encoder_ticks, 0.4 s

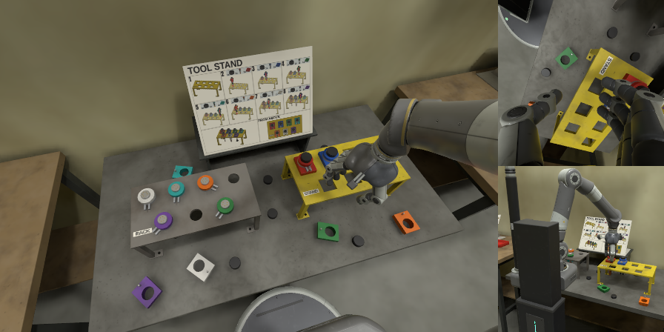R joints 23 10 -8 122 -7 53 -74, 445 -210 246, 7 4 -100, 92 39 8, 68, tips 0 -47 176, 30 44 178, 0 44 178, -30 44 178. Torso joints 756. Base. Camera 222 151 839, 52 -14 -84, -27 -96 0
2315,2165,1956,3434,1972,2656,1208,68,0,-47,176,30,44,178,0,44,178,-30,44,178,756,0,0,2048

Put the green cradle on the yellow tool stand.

2294,2108,1930,3510,1959,2627,1409,68,0,-47,176,30,45,178,0,44,178,-30,45,178,756,0,0,2048
